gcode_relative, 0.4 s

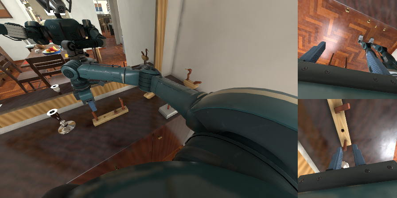R 562 -68 141, -1 0 -100, -99 13 1, 28. L 288 500 277, 0 0 -100, 0 -100 0, 110. Base. Head -41 42. Camera 93 -54 525, 56 -48 -67, -65 -76 0

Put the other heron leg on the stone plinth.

T1 G91 G1 X9.0 Y14.0 Z-51.6
